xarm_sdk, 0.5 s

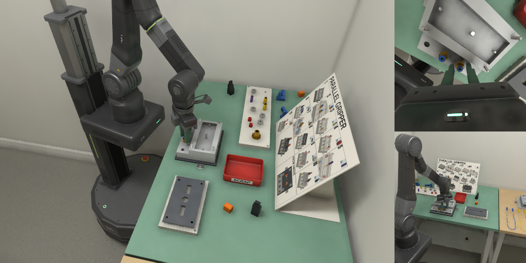R 399 -91 60, 0 0 -100, 80 -60 0, 28. Base. Camera 773 -735 774, -33 65 -68, 89 45 -1
arm.set_servo_cartesian([399.0, -90.6, 59.6, 179.9, -0.1, 53.1])
arm.set_gripper_position(219)
base.move(0.0, 0.0, 0.0)

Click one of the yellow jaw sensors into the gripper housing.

arm.set_servo_cartesian([451.5, -5.4, 102.9, 179.7, -0.1, 61.5])
arm.set_gripper_position(258)
base.move(0.1, 0.0, 0.0)
